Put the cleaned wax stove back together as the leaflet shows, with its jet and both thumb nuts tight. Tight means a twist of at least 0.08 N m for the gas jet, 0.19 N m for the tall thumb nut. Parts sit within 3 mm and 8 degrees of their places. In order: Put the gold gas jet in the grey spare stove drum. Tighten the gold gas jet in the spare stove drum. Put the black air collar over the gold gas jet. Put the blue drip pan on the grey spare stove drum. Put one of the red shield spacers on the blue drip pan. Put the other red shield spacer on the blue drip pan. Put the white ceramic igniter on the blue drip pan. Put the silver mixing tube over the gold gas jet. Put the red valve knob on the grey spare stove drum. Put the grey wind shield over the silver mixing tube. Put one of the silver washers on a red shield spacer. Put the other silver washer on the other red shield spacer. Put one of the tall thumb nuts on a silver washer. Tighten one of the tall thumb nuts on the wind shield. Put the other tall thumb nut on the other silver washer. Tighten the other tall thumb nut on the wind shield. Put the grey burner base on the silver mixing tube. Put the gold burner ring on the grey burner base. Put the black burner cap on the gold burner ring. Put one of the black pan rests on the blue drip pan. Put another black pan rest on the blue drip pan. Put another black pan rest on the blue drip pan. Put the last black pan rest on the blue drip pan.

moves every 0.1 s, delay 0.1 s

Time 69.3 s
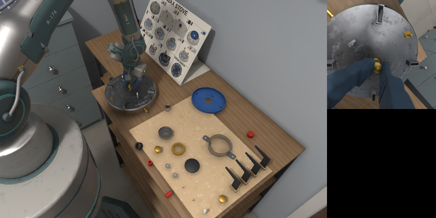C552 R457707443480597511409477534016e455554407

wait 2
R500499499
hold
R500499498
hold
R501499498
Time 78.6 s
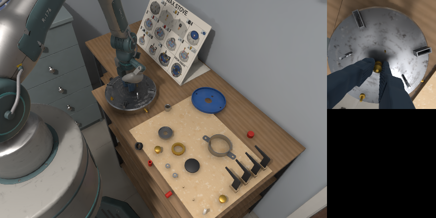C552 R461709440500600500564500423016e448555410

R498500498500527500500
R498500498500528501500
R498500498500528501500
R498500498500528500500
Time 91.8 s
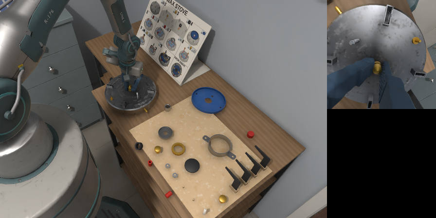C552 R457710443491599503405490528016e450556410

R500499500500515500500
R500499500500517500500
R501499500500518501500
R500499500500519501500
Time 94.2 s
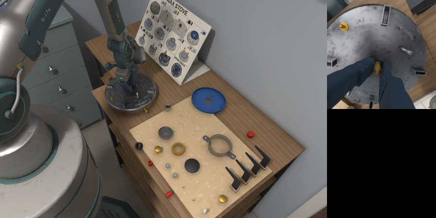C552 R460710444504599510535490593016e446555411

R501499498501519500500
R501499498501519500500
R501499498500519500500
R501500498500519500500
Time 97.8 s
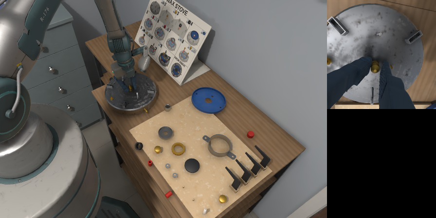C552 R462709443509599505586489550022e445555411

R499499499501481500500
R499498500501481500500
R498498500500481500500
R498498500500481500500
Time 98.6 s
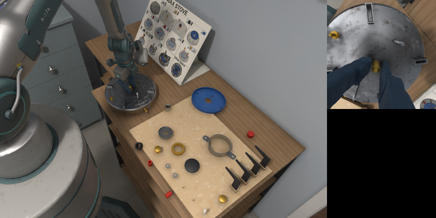C552 R461709445505599509545490589022e447555410

R498498499501481500500
R499498499500481500500
R498499499500481500500
R498499499500481500500
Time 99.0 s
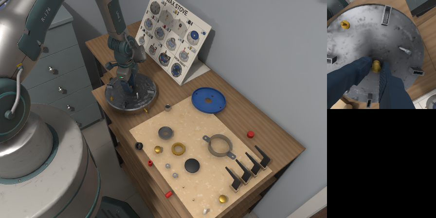C552 R460709445502599511518489598022e448554410

R498498499500480500500
R498498499500480500500
R498499499500481500500
R498499498500481500500
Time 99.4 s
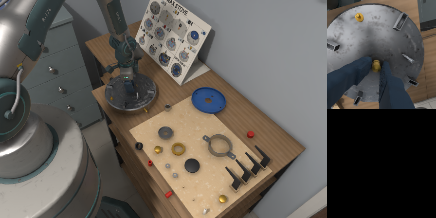C552 R459709445499599510489489599022e448555410

R498498498501481500500
R498498498501481500500
R498499498500481500500
R498499498500481500500
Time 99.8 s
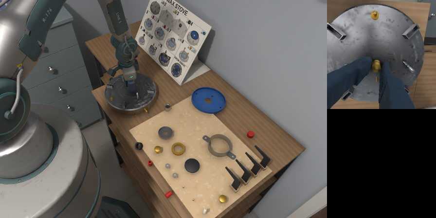C552 R459709445496599510462489592022e449555409

R498499498500481500500
R498499497500481500500
R498499497500481500500
R499499497500481500500
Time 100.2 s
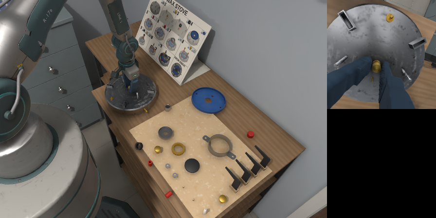C552 R458709444494599508437490577022e449555409

R499498497500481500500
R499498497500481500500
R499499497500481500500
R499499497500481500500
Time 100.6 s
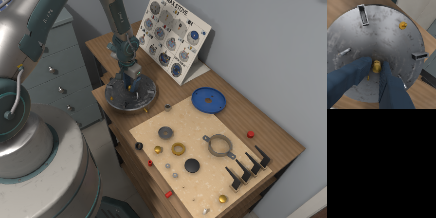C552 R457709443492599506418490556022e450555409

R499499497500481500500
R499499497500482500500
R499499497500484500500
R499499497500487500500
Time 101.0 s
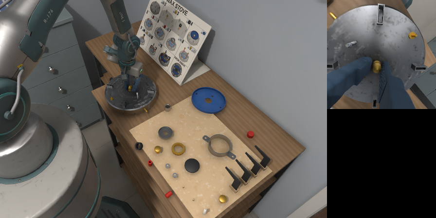C552 R457709443491599503405490531022e450556410

R499499498500490500500
R500500498
hold
R500501499501500500500
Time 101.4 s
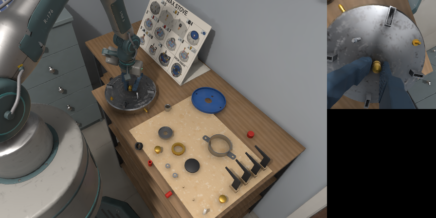C552 R457710442490600502402490519022e450556410

hold
hold
hold
R501499498499500501495
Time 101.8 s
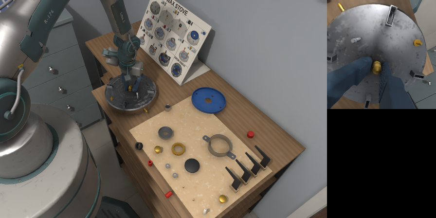C552 R457710443490599503402490519022e450557410

R501499498499500501490
hold
R502499498
hold
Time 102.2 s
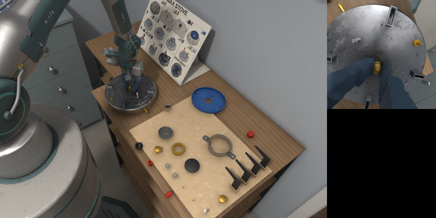C552 R457710442489599502402489519016e450557410

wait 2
R501499498500501500500
R501499499500504500500
R501499499500507500500
R501499499500512500500
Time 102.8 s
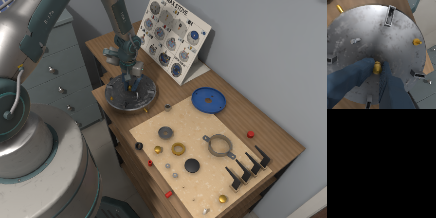C552 R457710442489599502404489524016e450557410

R501499499500516500500
R502498499500518500500
R502498499500519500500
R502498499500519500500
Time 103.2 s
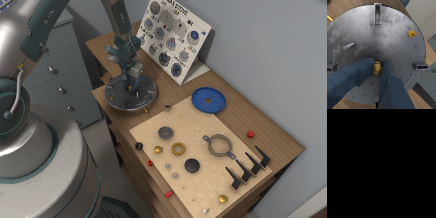C552 R457710443490599505413489548016e450556410

R501498499500519500500
R501498499500519500500
R501498499500519500500
R501498499500519499500
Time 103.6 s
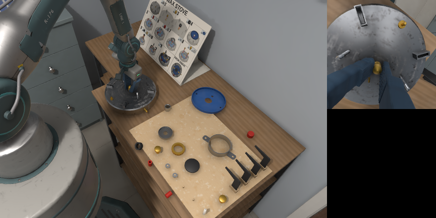C552 R458710444492599507430489570016e450556410

R501498499500519499500
R501498499501519500500
R501498499501519500500
R501498499500519500500
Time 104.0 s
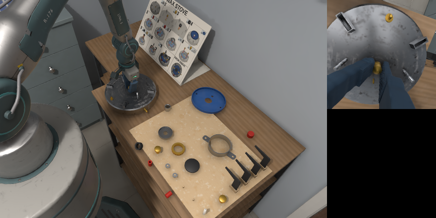C552 R458710444495599509452490587016e449556410

R501498499500519500500
R501498499500519500500
R501499499500519500500
R501499499500519500500
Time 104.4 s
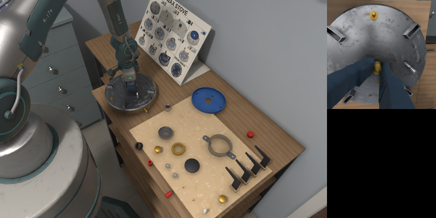C552 R459710444498599510479490597016e448555410

R501499499501519500500
R501499498501519500500
R501499498500518500500
R501499498500518501500
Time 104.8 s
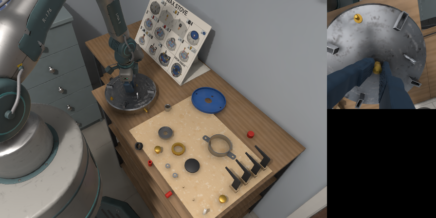C552 R460710444501599510506490599016e448555410

R501499498500519501500
R502499498500519500500
R502499498500519499500
R501499498500519500500
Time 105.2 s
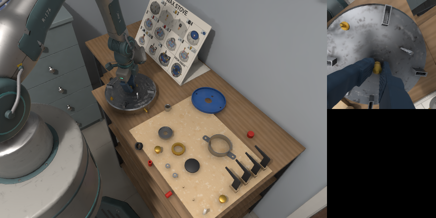C552 R460710444503599509534490594016e447555410

R501499498500519500500
R501499498500519500500
R501499497501519500500
R501499497501519500500
